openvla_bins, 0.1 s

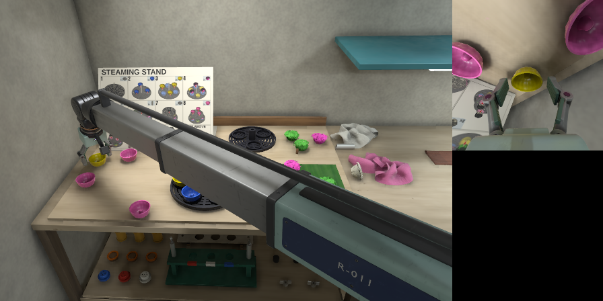R -443 22 1111, -17 68 71, -76 37 -54, 73. Base. Camera 1456, -3 -84 -55

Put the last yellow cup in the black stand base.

128 128 128 128 128 128 129 128 128 128
